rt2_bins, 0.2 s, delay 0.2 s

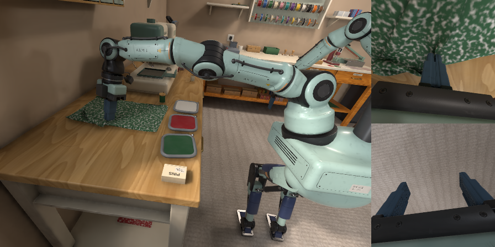R 364 4 685, 0 0 -100, 0 100 0, 94. L -117 818 785, -23 11 -97, -48 -88 1, 2. Camera -609 525 1118, 84 3 -55, 10 -99 9

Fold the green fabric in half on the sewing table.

0 128 128 128 128 128 128 0 128 128 128 128 128 128 255
